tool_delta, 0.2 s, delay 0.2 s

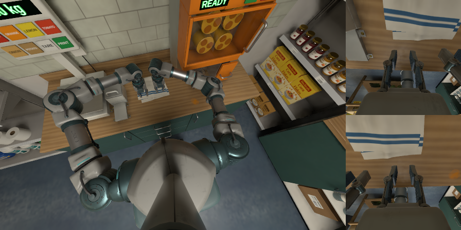R -89 697 459, 0 100 1, 96 0 26, 30. L -200 694 419, 0 100 -1, 96 0 28, 32. Base. Head -16 69. Camera 807, 0 93 36, 100 0 0

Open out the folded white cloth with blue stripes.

R501492500501498500500 L499500505500500500500 B500500500
